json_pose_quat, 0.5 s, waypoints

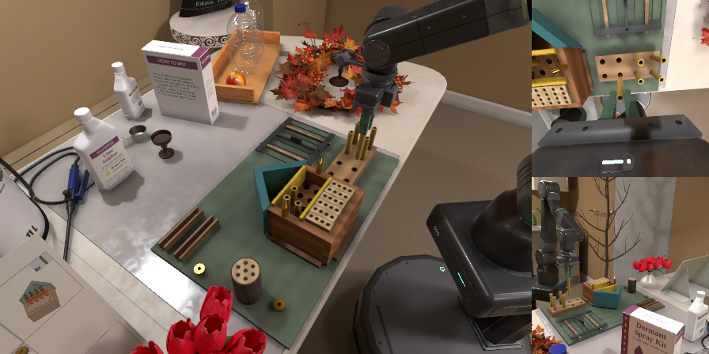R 342 -245 187, 0 0 -100, -62 -78 0, 14. Camera 610 354 671, -3 -69 -73, -100 7 -2
{"arm": {"position": [0.342, -0.245, 0.187], "rotation": [0.000, -0.944, 0.330, 0.002], "gripper": 0.014}}

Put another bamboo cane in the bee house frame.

{"arm": {"position": [0.362, -0.227, 0.228], "rotation": [0.000, -0.944, 0.330, 0.001], "gripper": 0.008}}
